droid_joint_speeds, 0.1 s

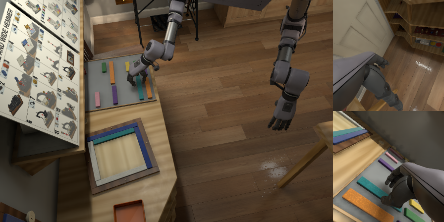R joints -42 8 107 -35 -53 83, 186 -389 857, 0 0 -100, 53 -85 0, 32, tips 14 23 125, 23 70 125, 5 70 125, -11 40 66, -27 38 59. L joints -32 9 126 6 -80 6, 223 299 915, -38 0 -92, -92 -1 38, 96, tips 15 12 123, 26 -105 124, 5 -106 125, -16 -106 122, -40 -102 103. Torso joints 705. Base. Camera 976 65 1881, -53 -20 -82, -32 95 -3

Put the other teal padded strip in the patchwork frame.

[0.04, -0.01, -0.02, 0.05, -0.09, -0.03, 0.67, 0.000, 0.000, 0.000, 0.000, 0.000, 0.000, 0.000, 0.000, 0.000, 0.000, 0.000, 0.000, 0.000, 0.000, 0.000, 0.01, 0.01, 0.00, 0.00, 0.00, 0.00, 0.00, 0.000, 0.000, 0.000, 0.000, 0.000, 0.000, 0.000, 0.000, 0.000, 0.000, 0.000, 0.000, 0.000, 0.000, 0.000, 0.000, 0.000, 0.000, 0.00]
